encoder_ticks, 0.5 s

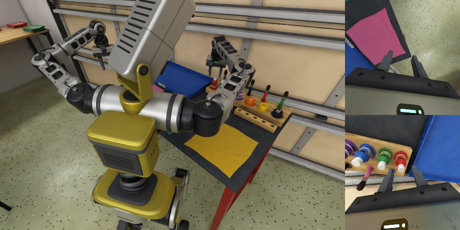R joints 93 24 -84 52 81 -86 31, 636 -214 134, 21 -1 -98, 6 100 0, 50. L joints 112 67 -93 95 -80 107 -126, 423 372 218, 0 0 -100, -41 91 0, 50. Torso joints 256. Base. Camera -349 -238 648, 72 22 -66, 27 -96 -3
3102,2325,1089,2640,2974,1066,2401,50,3328,2814,992,3131,1143,3264,610,50,256,0,0,2048

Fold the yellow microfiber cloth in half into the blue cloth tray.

3144,2390,1086,2798,3040,1006,2309,50,3315,2789,996,3230,1170,3233,889,50,252,0,0,2048
